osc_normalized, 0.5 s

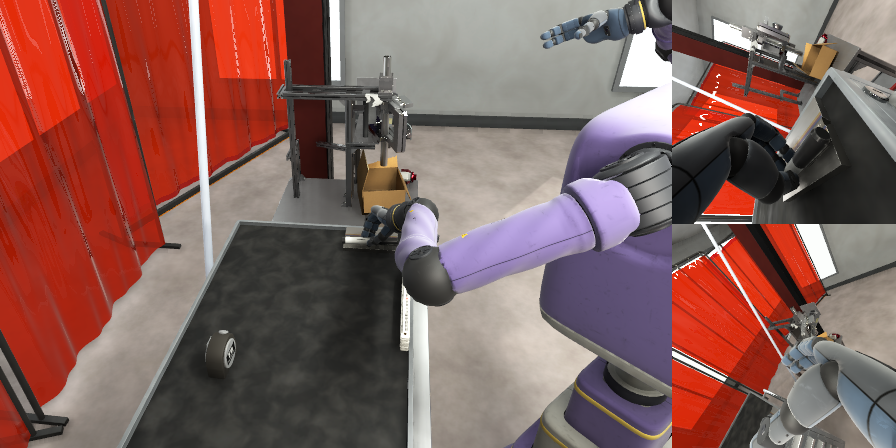R 371 -51 473, 30 90 -31, 86 -39 -32, 83, tips 17 -11 104, 26 92 107, 7 92 107. L 558 298 29, 41 37 -83, -86 46 -22, 8, tips 16 -26 105, 26 -50 107, 7 -50 107. Camera -213 979 741, 67 -50 -55, -61 -79 -2

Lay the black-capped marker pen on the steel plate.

[0.000, 0.000, 0.000, 0.000, 0.000, 0.000, -1.00, 0.000, 0.000, 0.000, 0.000, 0.000, 0.000, 0.000, 0.000, 0.000, 0.005, 0.003, 0.006, 0.000, 0.000, 0.000, 0.61, -0.036, 0.137, 0.038, 0.000, -0.097, 0.034, 0.000, -0.065, 0.015]
